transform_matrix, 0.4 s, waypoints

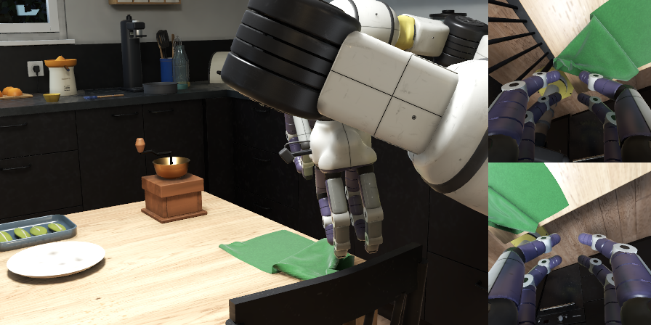R 743 -141 910, -13 -10 -99, 63 -78 -1, 39, tips 29 -32 234, 29 33 235, -29 33 235, -29 -33 235. L 545 122 838, -10 -7 -99, 57 -82 0, 41, tips 29 33 234, 29 -33 235, -29 -33 235, -29 33 234. Camera 131 1174 1232, 51 -83 -21, -85 -52 -2
right matrix: 0.765 0.631 -0.128 0.743 0.624 -0.775 -0.096 -0.141 -0.160 -0.006 -0.987 0.910; gripper: 0.039; thumb: 0.029 -0.032 0.234; index: 0.029 0.033 0.235; middle: -0.029 0.033 0.235; ring: -0.029 -0.033 0.235
left matrix: 0.814 0.571 -0.103 0.545 0.567 -0.821 -0.067 0.122 -0.123 -0.004 -0.992 0.838; gripper: 0.041; thumb: 0.029 0.033 0.234; index: 0.029 -0.033 0.235; middle: -0.029 -0.033 0.235; ring: -0.029 0.033 0.234

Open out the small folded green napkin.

right matrix: 0.851 0.493 -0.182 0.774 0.481 -0.870 -0.107 -0.125 -0.211 0.004 -0.977 0.885; gripper: 0.040
left matrix: 0.963 0.131 -0.234 0.585 0.127 -0.991 -0.031 0.079 -0.236 0.000 -0.972 0.849; middle: -0.029 -0.033 0.234; ring: -0.029 0.032 0.234
